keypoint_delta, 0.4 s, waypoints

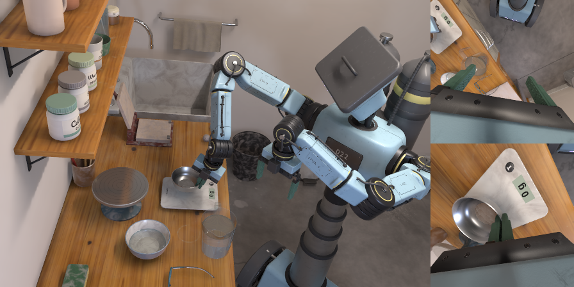R 59 1159 1231, -28 95 11, 88 30 -38, 2. L 278 910 991, 0 100 0, 73 0 -69, 110. Camera 1241, 6 61 79, 99 -10 0

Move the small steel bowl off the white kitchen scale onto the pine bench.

R536506627507501511498498511 L500500500
